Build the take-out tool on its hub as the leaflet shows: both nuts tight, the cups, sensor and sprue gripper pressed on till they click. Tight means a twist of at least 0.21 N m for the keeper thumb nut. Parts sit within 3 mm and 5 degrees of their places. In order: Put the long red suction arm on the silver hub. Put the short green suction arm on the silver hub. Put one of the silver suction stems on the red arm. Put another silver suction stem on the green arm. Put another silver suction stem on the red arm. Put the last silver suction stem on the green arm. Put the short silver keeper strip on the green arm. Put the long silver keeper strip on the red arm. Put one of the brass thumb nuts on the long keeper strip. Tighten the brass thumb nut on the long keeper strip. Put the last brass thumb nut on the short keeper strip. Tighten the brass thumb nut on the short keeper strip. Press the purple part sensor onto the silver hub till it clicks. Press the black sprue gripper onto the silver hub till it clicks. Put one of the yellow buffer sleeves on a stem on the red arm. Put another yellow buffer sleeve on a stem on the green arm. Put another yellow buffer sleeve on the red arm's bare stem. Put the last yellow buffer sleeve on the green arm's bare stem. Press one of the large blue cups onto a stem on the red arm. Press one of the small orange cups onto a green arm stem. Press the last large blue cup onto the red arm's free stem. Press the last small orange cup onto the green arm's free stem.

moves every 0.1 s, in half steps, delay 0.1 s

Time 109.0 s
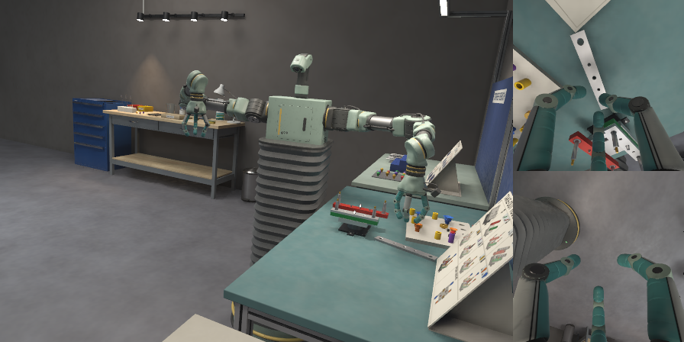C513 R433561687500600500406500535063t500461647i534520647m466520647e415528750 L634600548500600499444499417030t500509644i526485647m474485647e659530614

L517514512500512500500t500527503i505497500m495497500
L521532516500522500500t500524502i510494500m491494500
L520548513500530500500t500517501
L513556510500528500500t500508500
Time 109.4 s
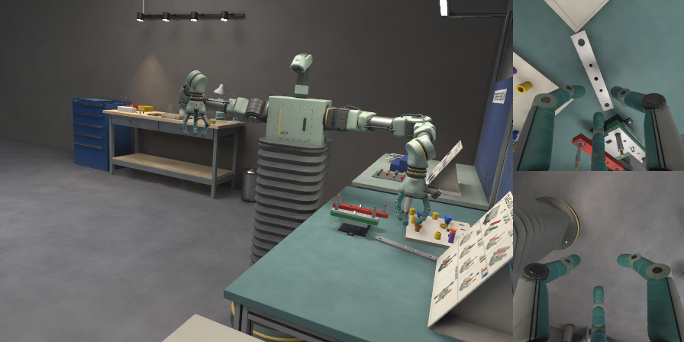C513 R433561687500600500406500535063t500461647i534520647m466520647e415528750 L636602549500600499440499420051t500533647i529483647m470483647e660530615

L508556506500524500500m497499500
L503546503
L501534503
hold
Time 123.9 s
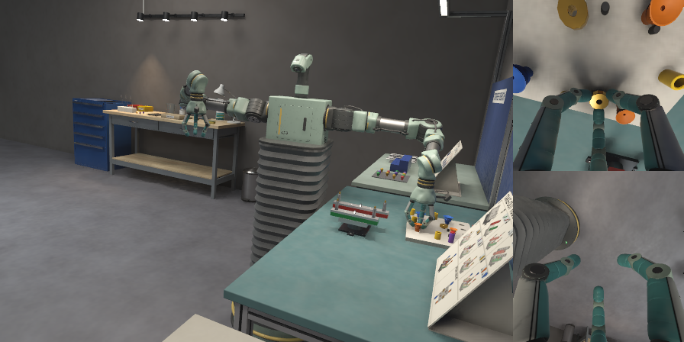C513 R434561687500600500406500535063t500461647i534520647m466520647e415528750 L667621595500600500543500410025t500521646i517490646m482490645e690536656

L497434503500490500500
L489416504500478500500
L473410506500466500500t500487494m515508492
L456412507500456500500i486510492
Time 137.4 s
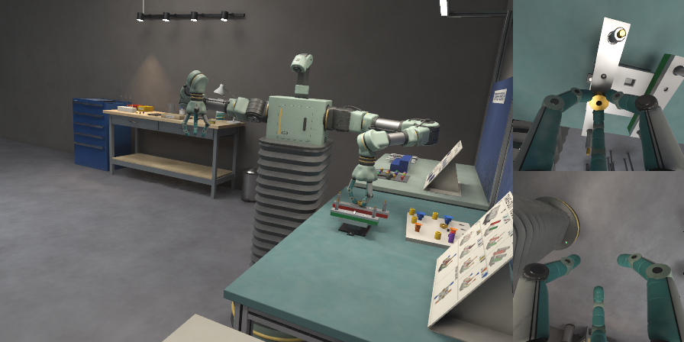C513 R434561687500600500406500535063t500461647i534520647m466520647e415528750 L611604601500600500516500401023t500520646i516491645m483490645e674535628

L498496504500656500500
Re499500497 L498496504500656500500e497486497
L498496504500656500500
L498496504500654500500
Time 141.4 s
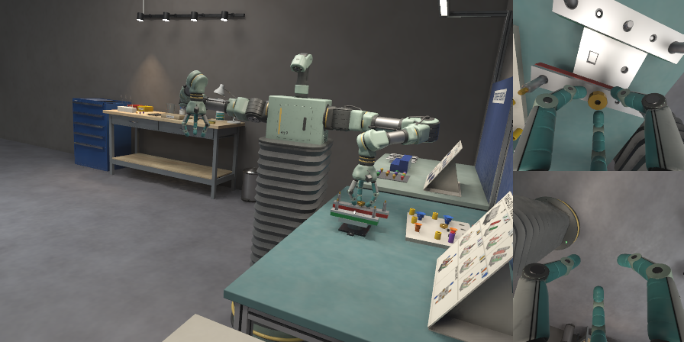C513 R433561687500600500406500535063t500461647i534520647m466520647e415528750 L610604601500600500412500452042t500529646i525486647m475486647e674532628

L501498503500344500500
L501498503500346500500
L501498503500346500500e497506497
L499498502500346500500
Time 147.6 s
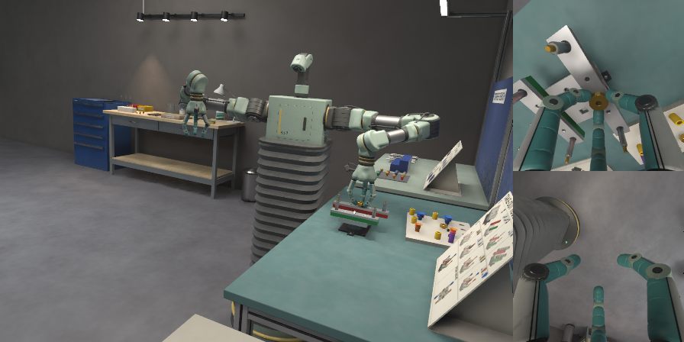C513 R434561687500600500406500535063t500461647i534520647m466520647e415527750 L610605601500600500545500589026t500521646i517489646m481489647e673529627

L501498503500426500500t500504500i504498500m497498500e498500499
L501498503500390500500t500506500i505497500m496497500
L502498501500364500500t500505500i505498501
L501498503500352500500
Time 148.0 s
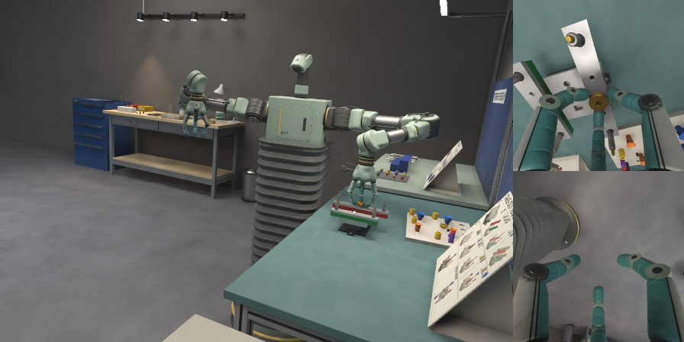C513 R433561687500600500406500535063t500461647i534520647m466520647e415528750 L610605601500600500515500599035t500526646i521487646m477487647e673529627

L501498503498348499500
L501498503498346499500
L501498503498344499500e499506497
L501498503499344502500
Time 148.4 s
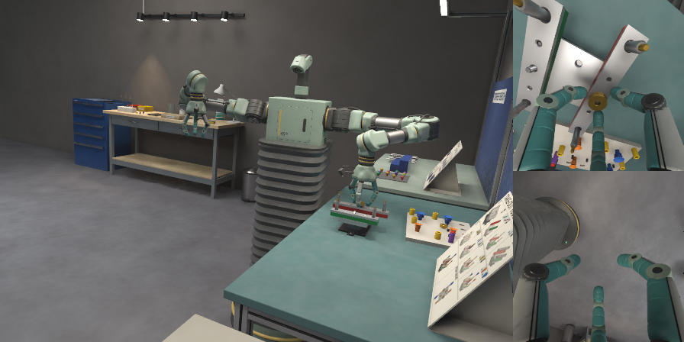C513 R433561687500600500406500535063t500461647i534520647m466520647e415528750 L610605601500600500440500580041t500529646i524486647m475485647e674531627

L502498501499344502500
L502498501499346502500
L502498501500346500500
L499498502500346500500
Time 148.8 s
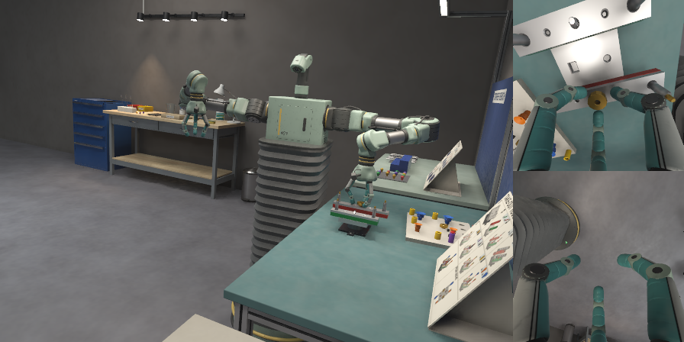C513 R433561687500600500406500535063t500461647i534520647m466520647e415528750 L610605601500600500402500520041t500529646i524486647m475485647e674532628

L499498502500344500500e497508497
L499498502500344500500
L501498503500344500500
L501498503500344500500
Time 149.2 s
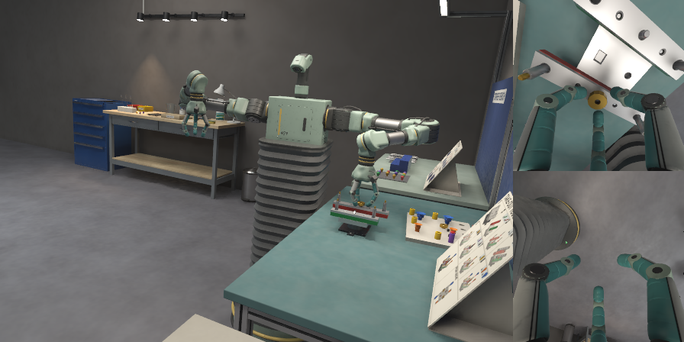C513 R433561687500600500406500535063t500461647i534520647m466520647e415528750 L610604601500600500425500434041t500529646i524486647m475485647e674534628

L502498501500346500500
L502498501498346499500e499504497
L502498501500346500500
L501498503500344500500
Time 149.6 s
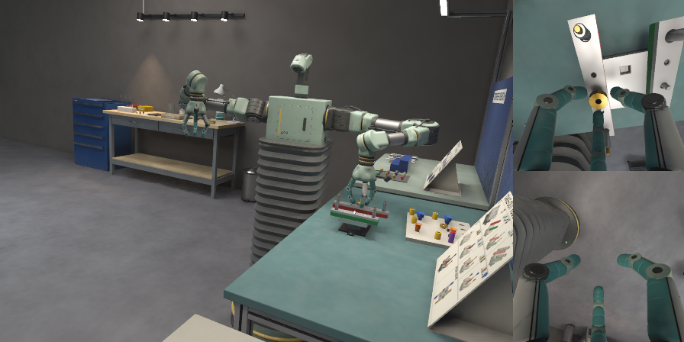C513 R433561687500600500406500535063t500461647i534520647m466520647e415528750 L610605601500600500497500400041t500529646i524486647m475485647e674535628

L501498503500344500500
L501498503500344500500
L501498503500344500500
L502498501500344500500
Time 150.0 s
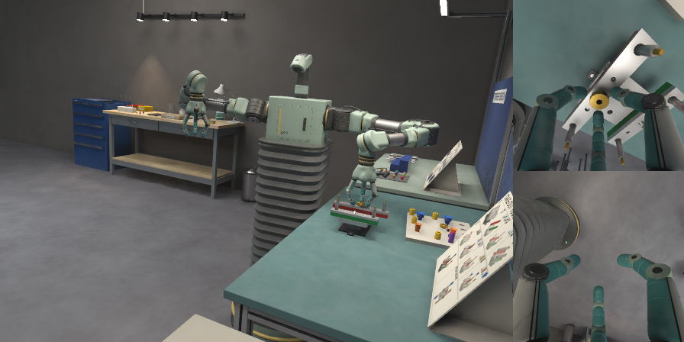C513 R433561687500600500406500535063t500461647i534520647m466520647e415528750 L610605601500600500571500430041t500529646i524486647m475485647e674536628

L502498501500344500500e500508500
L500498500500346500500
L499498502500352500500
L501498503500358500500
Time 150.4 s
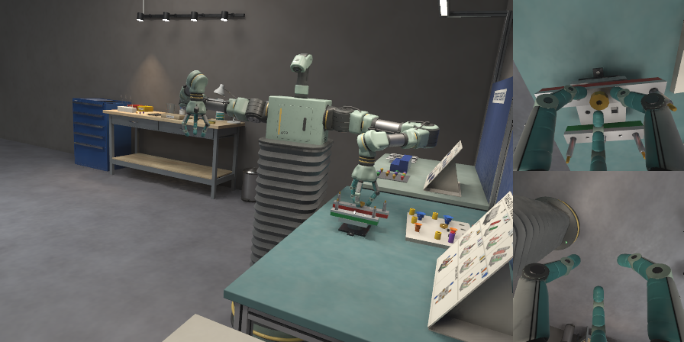C513 R433561687500600500406500535063t500461647i534520647m466520647e415528750 L610605601500600500600500505041t500529646i524486647m475485647e674538628

L501498503500390500500
L501498503500430500500
hold
hold
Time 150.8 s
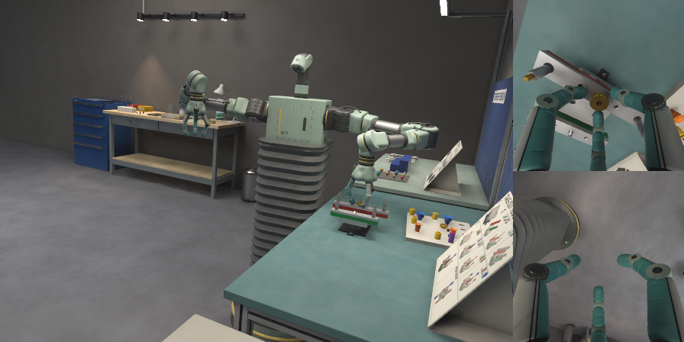C513 R433561687500600500406500535063t500461647i534520647m466520647e415528750 L610605601500600501577500563041t500529646i524486647m475485647e674539629

hold
hold
L502498501498502499500t500499500i498501500m502501500
L502498501498508499500t500490500i495503500m505503500
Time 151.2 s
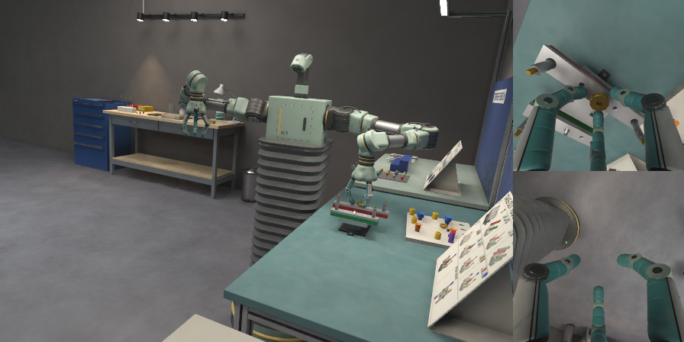C513 R433561687500600500406500535063t500461647i534520647m466520647e415528750 L610605601500600501574500567041t500529646i524486647m475485647e674539629

L502498501500520500500
L501498503500538500500t500495500i495503500m505503500
L501498503500574500500i495503500m505503500
L500498500500610500500t500496498i496502498m504503498
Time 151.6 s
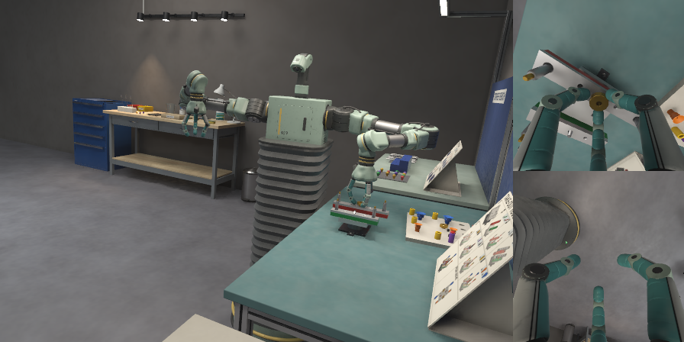C513 R433561687500600500406500535063t500461647i534520647m466520647e415528750 L610605601500600500581500558029t500521647i519489647m480488647e674539629

L499498502500636500500t500491496i491505495m510505495
L499498502500648500500t500490496i491506495m512505494
L499496502500652500500t500489496i490506495m513505494
L499496502500654500500t500486494i487508493m515507492
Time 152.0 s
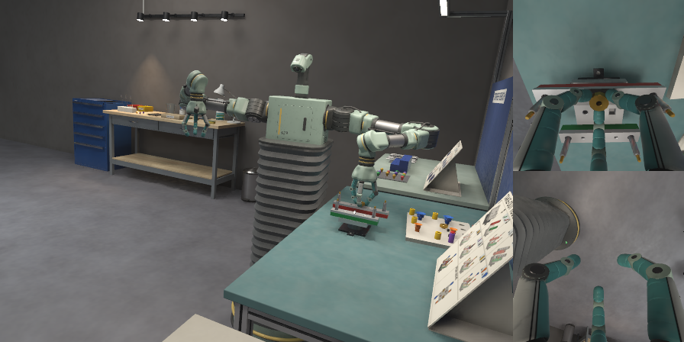C513 R434561687500600500406500535063t500461647i534520647m466520647e415528750 L610605601500600500600500493025t500521646i517490646m481490646e674539628

L499496502500656500500t500485493i485509491m517508491
L499496502500656500500t500484492i483510490m518509490
L498496504500656500500t500484493m517509491e496484494
L498494504500656500500m517510491
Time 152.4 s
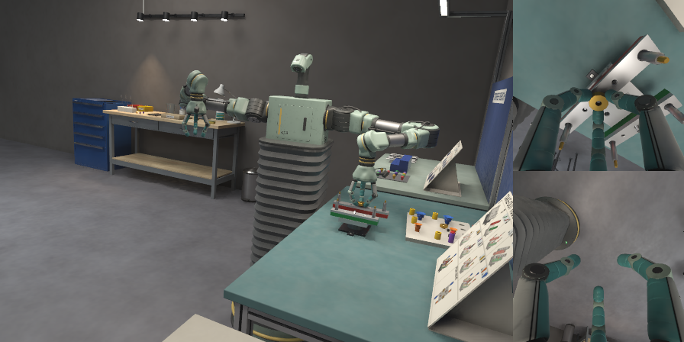C513 R434561687500600500406500535063t500461647i534520647m466520647e415528750 L611605601500600500563500423024t500520646i517491645m483489646e674538628

L498494504500656500500
L498494504500654500500
L498496504500654500500
L498494504500654500500t500485493i484509491m516510491
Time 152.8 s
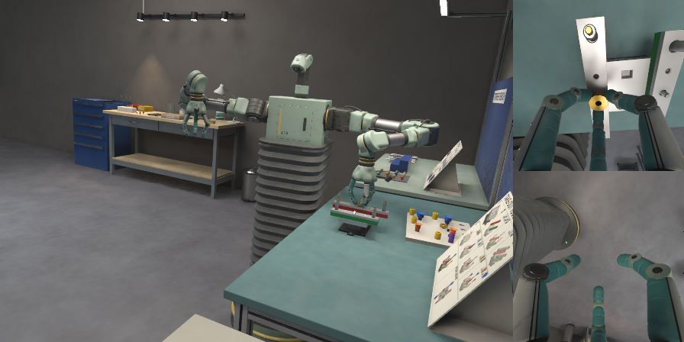C513 R434561687500600500406500535063t500461647i534520647m466520647e415528750 L611605601500600500486500401024t500519646i517491646m483490646e674536628

L498494504500656500500
L498494504501656498500t500486494m515510492
L498494504501656498500
Re500498496 L498496504501656498500e496486494
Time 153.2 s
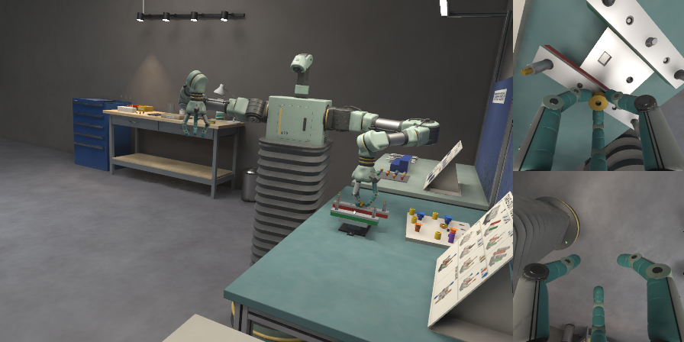C513 R434561687500600500406500535063t500461647i534520647m466520647e415528750 L610605601500600499418500442024t500519646i517490646m483489646e674535628

L498496504502656501500
L500494504502656501500t500487494i486509492m514509492
L500494504500654500500
L500494504500654500500t500488494
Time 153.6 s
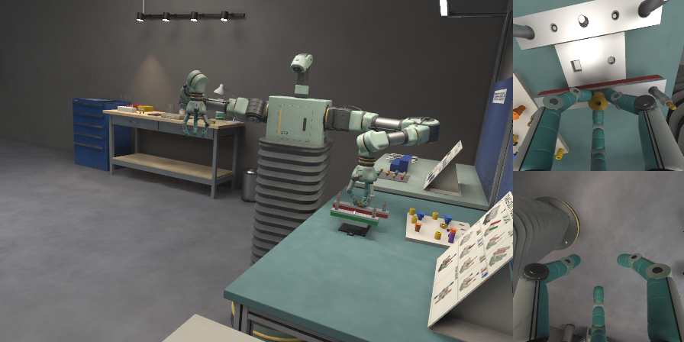C513 R434561687500600500406500535063t500461647i534520647m466520647e415528750 L610605601500600500402500521024t500519646i518490646m482489646e674533628

L500494504500654500500
Re499500497 L501494503500656500500e496484494
L501494503500656500500
L501494503500656500500
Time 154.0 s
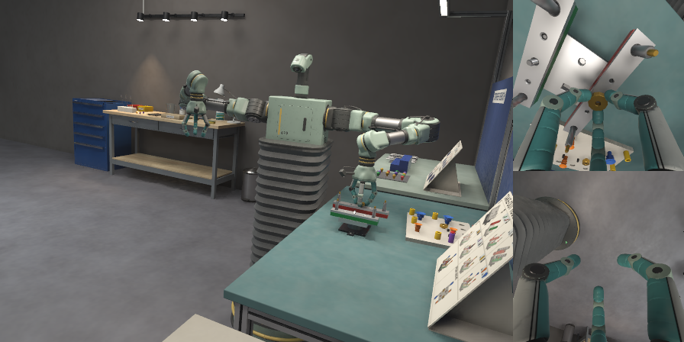C513 R434561687500600500406500535063t500461647i534520647m466520647e415528750 L610605601500600500448500586024t500519646i518490646m482489646e674532628

L499494502500656500500
L499494502500648500500
L499494502500610500500
hold
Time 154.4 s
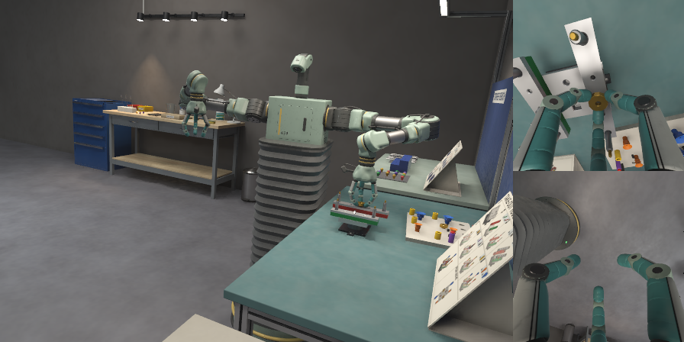C513 R434561687500600500406500535063t500461647i534520647m466520647e415528750 L610605601500600500526500597024t500519646i517490646m482489646e674530627

Lt500491496i491507495m511506495
hold
hold
hold
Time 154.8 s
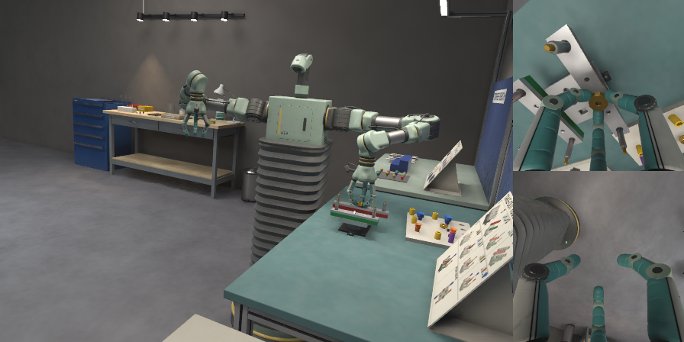C513 R434561687500600500406500535063t500461647i534520647m466520647e415528750 L610605601500600500544500590025t500519646i517490646m482489646e674530627

L499496502t500493497i493505497m509505496
L499496502500494500500t500497499i498502499m503502499
L499496502500482500500t500501500i501500500m499500500
L499496502500462500500t500502500i502499500m498499500
L501498503500426500500t500503500i503498500m497498500
L501498503498390499500t500504500i504497500m497498500
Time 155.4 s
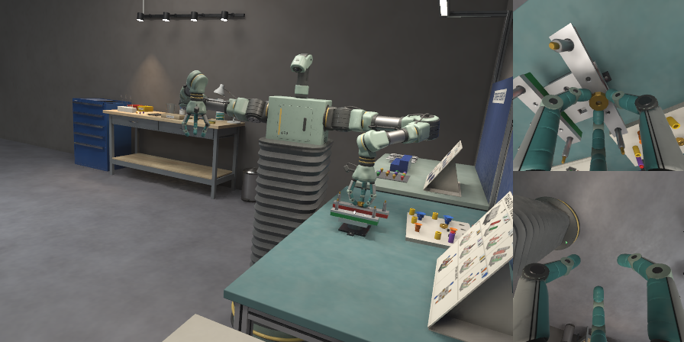C513 R434561687500600500406500535063t500461647i534520647m466520647e415528750 L610605601500600500537500593028t500522647i519490646m480488647e673530627

L503498503500364500500t500506500i505497501m495497500e498508499
L501498503500352500500t500505500m497498500
L501498503500348500500m498499500
L502498501498346499500i502499500
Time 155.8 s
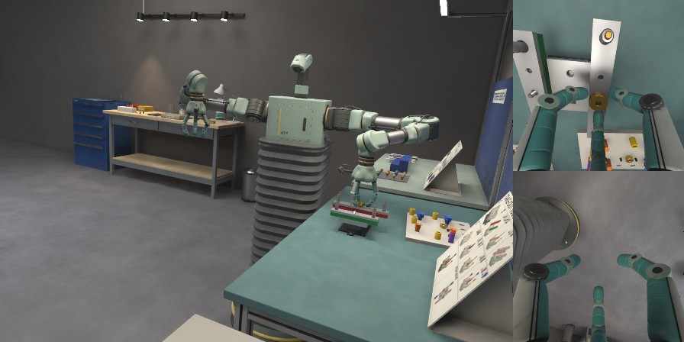C513 R433561687500600500406500535063t500461647i534520647m466520647e415528750 L610605601500600500476500597039t500527647i523487646m476486647e674531627

L502498501498346499500t500501500
L501498503498344499500e501508498
L501498503499344502500
L501498503499344502500
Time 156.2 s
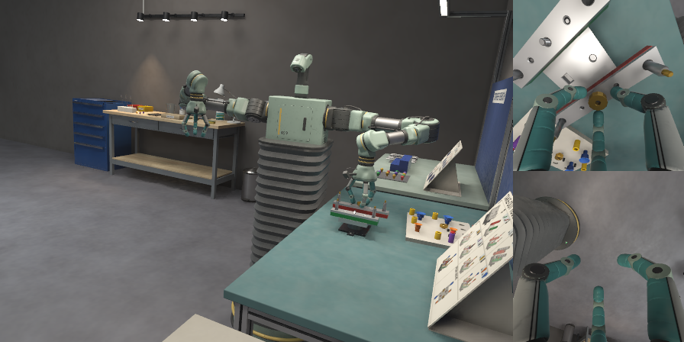C513 R433561687500600500406500535063t500461647i534520647m466520647e415528750 L610605601501600500413500549042t500529647i525486647m475486647e674533627

L501498503499346502500
L501498503500346500500
L501498503500346500500e499506497
L502498501500344500500
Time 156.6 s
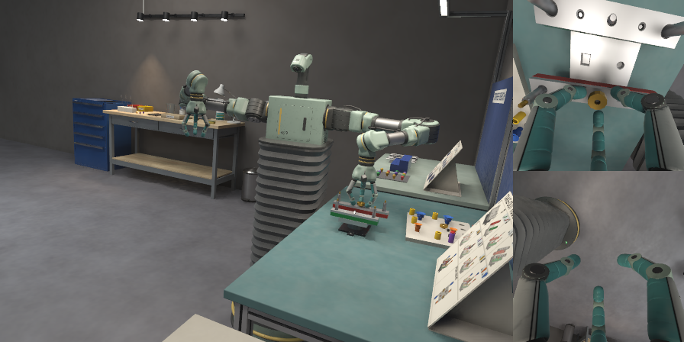C513 R433561687500600500406500535063t500461647i534520647m466520647e415528750 L610605601500600500405500469042t500529647i525486647m475486647e674534628

L500498500500344500500
L500498500500344500500
L501498503500346500500
L501498503500346500500
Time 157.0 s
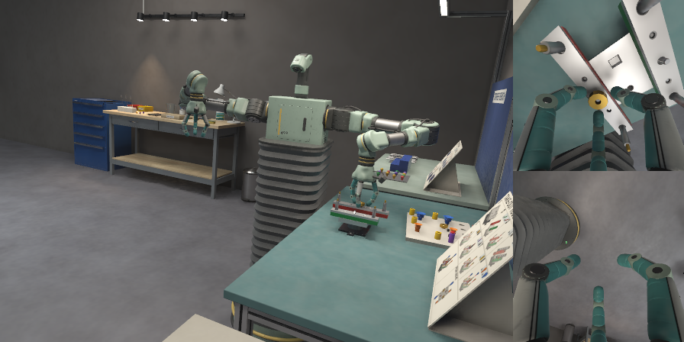C513 R433561687500600500406500535063t500461647i534520647m466520647e415528750 L610605601500600500449500414042t500529647i525486647m475486647e674535628

L501498503500346500500e500508500
L501498503500344500500
L502498501500344500500
L502498501500344500500
